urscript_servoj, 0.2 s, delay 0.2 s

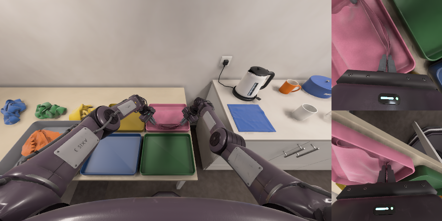R joints 48 -4 25 22 -19 -78 -116, 615 -120 34, -11 45 -89, -86 -49 -14, 4. L joints 70 0 -146 19 -17 57 32, 616 86 34, -12 -41 -90, -83 55 -14, 4. Torso joints 851. Base. Head 0 50. Camera 135 0 757, 64 0 -77, 0 -100 0
servoj([0.8367, -0.0721, 0.4345, 0.3841, -0.3328, -1.3667, -2.0162]) # right
rq_move(246) # right
servoj([1.2184, -0.0083, -2.5486, 0.3367, -0.2934, 0.9988, 0.5586]) # left
rq_move(246) # left
set_torso([0.851])
set_base([0.000, 0.000, 0.0000])
set_head([0.0009, 0.8743])

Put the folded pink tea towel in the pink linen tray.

servoj([0.6219, -0.1271, 0.2544, 0.7571, -0.3964, -1.3645, -1.9367]) # right
rq_move(255) # right
servoj([1.3336, 0.0714, -2.3753, 0.6465, -0.5427, 0.6138, 0.3076]) # left
rq_move(255) # left
set_torso([0.849])
